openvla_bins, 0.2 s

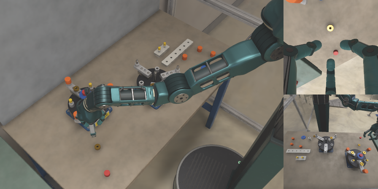R -198 130 1189, -1 61 80, 94 27 -19, 42, tips 0 -29 153, 26 15 153, -25 15 152. Camera 1221, 1 -60 -80

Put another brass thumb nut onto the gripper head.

127 136 138 128 128 128 73 128 128 128 128 128 128 128 128 128
